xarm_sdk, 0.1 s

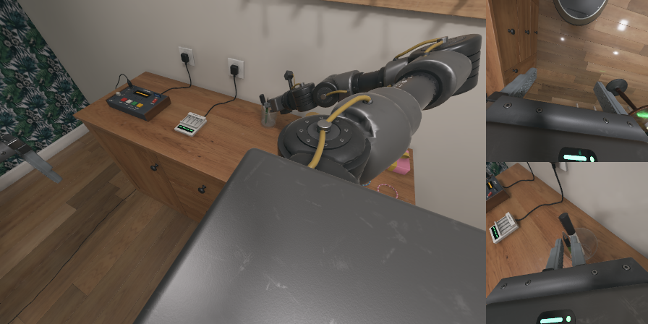R 305 -746 127, 71 -40 -58, -50 -86 -1, 15. L 456 -34 341, 0 0 -100, 0 100 0, 110. Camera 84 -68 611, 28 -56 -78, -89 -45 0
right.set_servo_cartesian([304.8, -745.9, 127.1, -178.7, -54.4, -31.2])
right.set_gripper_position(115)
left.set_servo_cartesian([455.7, -33.9, 340.8, 180.0, 0.0, 180.0])
left.set_gripper_position(850)

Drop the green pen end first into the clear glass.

right.set_servo_cartesian([304.9, -745.8, 127.1, -178.7, -54.4, -31.2])
right.set_gripper_position(201)
